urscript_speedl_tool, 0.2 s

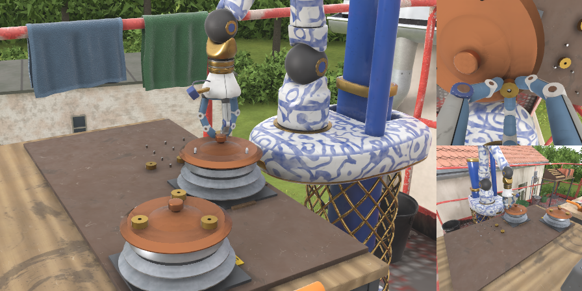R 9 431 1201, 1 100 -1, -26 1 97, 20, tips 0 -18 146, 16 8 146, -15 10 146. Base. Camera 1361, 0 36 93, 100 0 0

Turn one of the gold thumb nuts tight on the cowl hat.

speedl(in_tool([0.004, 0.000, 0.000, 0.00, 0.00, 0.84]), a=5)
rq_move(246)
set_thumb([0.000, 0.000, 0.000])
set_index([0.000, 0.000, 0.000])
set_middle([0.000, 0.000, 0.000])
set_base([0.000, 0.000, 0.00])
